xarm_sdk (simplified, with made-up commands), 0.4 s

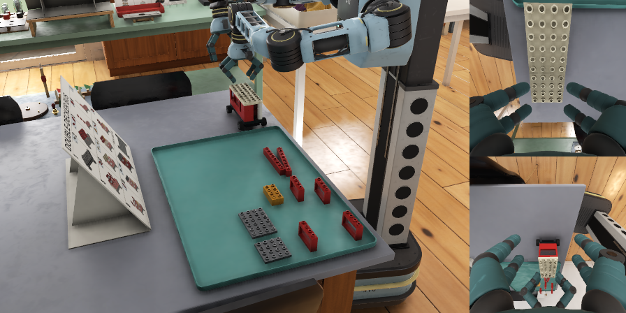R 471 -242 918, -8 34 -94, -97 -22 1, 80, tips 19 -48 131, 19 48 131, -19 48 131, -19 -48 131. L 434 -83 887, 1 0 -100, 98 21 1, 47, tips 19 32 116, 19 -31 115, -19 -31 115, -19 32 115. Base. Camera 574 1417 1510, -6 -85 -52, -100 9 -3
right.set_servo_cartesian([470.6, -241.6, 918.2, 179.7, 20.3, -77.2])
right.set_gripper_position(606)
right.move_thumb(18.6, -48.2, 131.1)
right.move_index(18.6, 47.6, 130.9)
right.move_middle(-18.6, 47.9, 131.0)
right.move_ring(-18.6, -47.7, 131.2)
left.set_servo_cartesian([434.1, -82.6, 887.4, 179.2, 0.2, 102.3])
left.set_gripper_position(358)
left.move_thumb(18.6, 32.0, 115.6)
left.move_index(18.6, -31.2, 115.1)
left.move_middle(-18.6, -31.2, 115.1)
left.move_ring(-18.6, 31.6, 115.4)
base.move(0.0, 0.0, 0.0)

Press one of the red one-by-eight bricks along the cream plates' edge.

right.set_servo_cartesian([470.7, -240.7, 918.3, 179.7, 20.1, -77.2])
right.set_gripper_position(608)
right.move_thumb(18.6, -48.5, 131.0)
right.move_index(18.6, 47.8, 131.1)
right.move_middle(-18.6, 48.0, 130.8)
right.move_ring(-18.6, -47.4, 131.0)
left.set_servo_cartesian([421.6, 13.3, 889.9, 179.9, 0.0, 105.2])
left.set_gripper_position(359)
left.move_thumb(18.6, 32.0, 115.7)
left.move_index(18.6, -31.5, 115.2)
left.move_middle(-18.6, -31.5, 115.2)
left.move_ring(-18.6, 31.9, 115.4)
base.move(-0.1, 0.1, 0.0)
